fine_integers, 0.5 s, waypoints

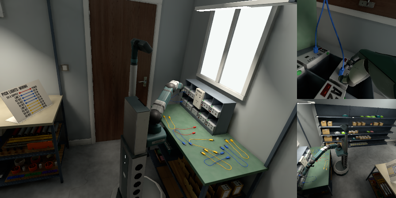R 763 497 235, 88 -6 -47, 5 100 -4, 16, tips 15 25 124, 15 68 125, 6 44 72. Base. Camera -515 -910 918, 44 79 -41, 89 -45 10
76291,49656,23482,263,20616,-672,1586,1540,2514,12419,1503,6848,12541,635,4351,7206,0,0,0

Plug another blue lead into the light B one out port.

71723,49670,27275,-142,20645,-506,1533,1523,2538,12418,1503,6775,12512,629,4343,7389,1,0,-1
